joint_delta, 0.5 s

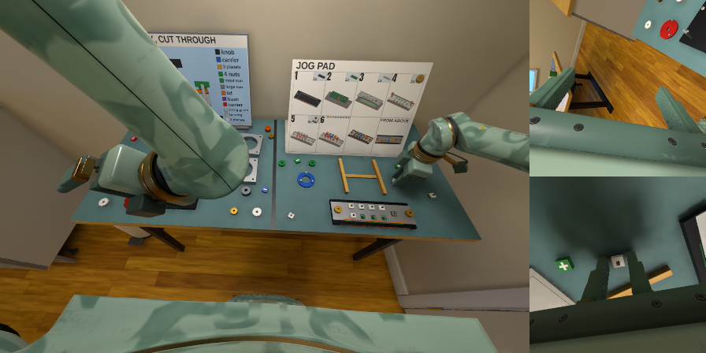R joints 86 57 -102 77 -114 77 109, 523 -418 789, 1 1 -100, -94 33 0, 26. L joints 152 -1 -134 138 156 -105 139, 291 242 1047, 3 85 -53, 20 -52 -83, 110. Torso joints 288. Base. Camera 157 3 1312, 56 3 -83, 5 -100 0

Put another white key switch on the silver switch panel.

R520511500517495523496474 L500500500501500500500500 B500500500
